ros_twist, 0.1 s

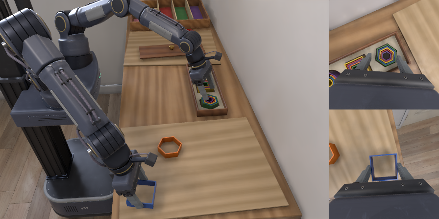R 384 -608 65, 30 -5 -95, -17 -99 0, 74. L 660 -170 67, 37 -20 -91, -49 -87 0, 73. Base. Camera 435 -1019 750, 4 74 -67, 100 -6 -1

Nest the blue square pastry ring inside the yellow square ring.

right_twist: {linear: {x: 0.123, y: 0.205, z: 0.020}, angular: {x: -0.01, y: -0.01, z: 0.08}}
right_gripper: {position: 0.069}
left_twist: {linear: {x: -0.005, y: 0.240, z: 0.022}, angular: {x: 0.01, y: 0.09, z: 0.35}}
left_gripper: {position: 0.089}
cmd_vel: {linear: {x: 0.000, y: 0.000}, angular: {z: 0.00}}
